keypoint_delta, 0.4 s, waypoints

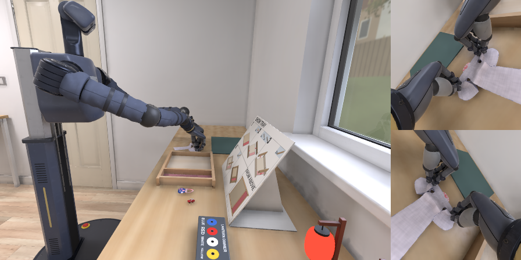R 19 392 1129, 0 100 0, 87 0 49, 0, tips 15 41 125, 22 53 126, 2 49 125, -13 48 121, -28 49 109. L 17 392 1250, 1 100 0, -91 1 42, 0, tips 14 -40 125, 22 -52 126, 1 -50 126, -13 -47 121, -28 -49 109. Base. Camera 408, 0 24 97, 100 -2 0

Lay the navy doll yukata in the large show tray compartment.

R437364497500500499500500499t505538480i497476489m503490495r500500500l500500500 L436364500499501500499501500t505459479i496524489m503511494r500500500l500499500 B500500500
